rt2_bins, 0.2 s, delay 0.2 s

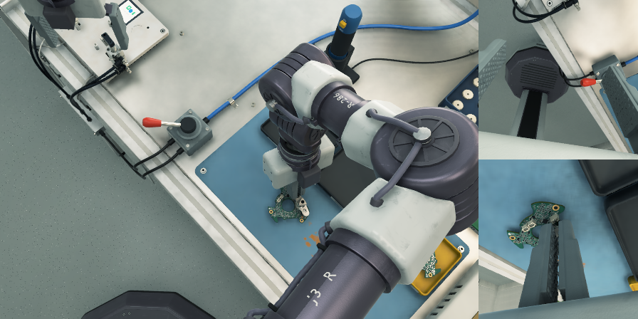R 425 -364 13, -28 -7 -96, 47 -88 -7, 5. L 621 -11 199, 0 0 -100, 0 -100 0, 104. Camera 209 -266 862, 31 1 -95, 3 -100 0

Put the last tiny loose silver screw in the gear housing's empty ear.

0 128 128 127 128 128 128 255 128 128 128 128 128 128 0
